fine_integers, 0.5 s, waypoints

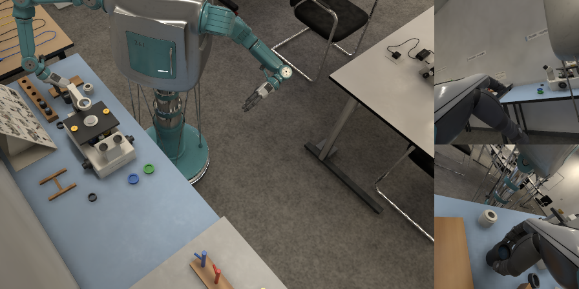R 170 -439 53, 0 0 -100, -5 100 0, 41, tips 15 17 124, 22 73 126, 4 73 126. L 45 399 150, 46 -58 -67, -83 -1 -55, 96, tips 15 12 123, 21 -106 124, 4 -106 125. Base. Camera 1142 481 1471, -54 -10 -84, -26 96 6
16952,-43878,5337,826,-31392,-21,4054,1491,1744,12432,2159,7279,12551,366,7316,12557,4522,39943,15015,18283,-21925,12583,9600,1516,1198,12310,2118,-10567,12424,411,-10621,12529,0,0,0

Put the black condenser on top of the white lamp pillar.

17266,-43487,10213,960,-31461,-92,2554,1609,3650,12062,2065,6028,12283,396,6506,12369,4521,39943,15014,18284,-21925,12583,9600,1513,1197,12310,2123,-10566,12424,411,-10620,12530,3,12,-1
